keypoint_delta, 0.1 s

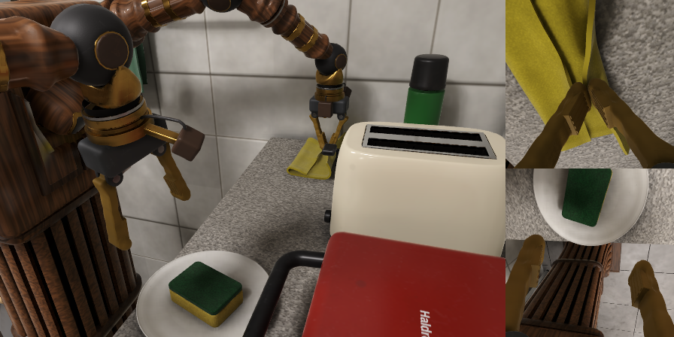R -139 254 394, 6 99 16, -60 16 -79, 85. L 172 380 870, 1 100 0, 91 -1 -41, 1. Camera 430, -2 45 89, 100 5 0

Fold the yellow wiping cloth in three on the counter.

R500500500500500500500500500 L454499520494501502502501498
